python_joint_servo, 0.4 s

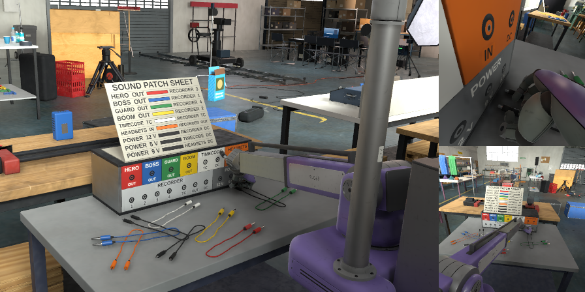R joints 7 78 300 -40 -50 103, 925 -194 13, 45 6 -89, 13 -99 0, 7, tips 17 30 104, 18 66 105, 6 37 87, -9 32 78, -18 32 70. Torso joints 654. Base. Camera -653 910 751, 81 -52 -28, -53 -85 4
arm.servo_j([0.130, 1.353, 0.300, -0.692, -0.864, 1.796])
arm.gripper.move(0.007)
arm.move_thumb(0.017, 0.030, 0.104)
arm.move_index(0.018, 0.066, 0.105)
arm.move_middle(0.006, 0.037, 0.087)
arm.move_ring(-0.009, 0.032, 0.078)
arm.move_little(-0.018, 0.032, 0.070)
torso.move(0.654)
base.move(0.000, 0.000, 0.000)

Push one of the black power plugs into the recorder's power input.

arm.servo_j([0.129, 1.343, 0.303, -0.697, -0.857, 1.805])
arm.move_thumb(0.018, 0.029, 0.104)
arm.move_index(0.018, 0.065, 0.105)
arm.move_middle(0.005, 0.036, 0.087)
arm.move_ring(-0.009, 0.031, 0.077)
arm.move_little(-0.018, 0.033, 0.070)
